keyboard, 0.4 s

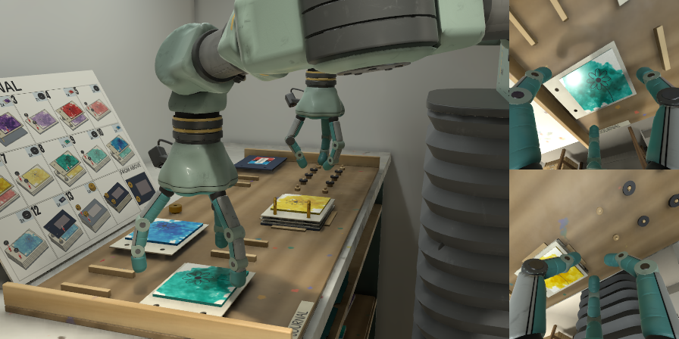R 127 238 1070, 0 100 0, 99 0 11, 37, tips 0 -30 146, 22 12 145, -22 12 145. L -69 266 644, -1 100 -1, 31 2 95, 130, tips 0 73 147, 63 -36 147, -63 -36 147. Base. Camera 325, 0 23 97, 100 0 0

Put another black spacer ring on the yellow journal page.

R> d12 w34 e34 z4 thumb 0 -3 2 index 9 5 4 middle -9 5 4
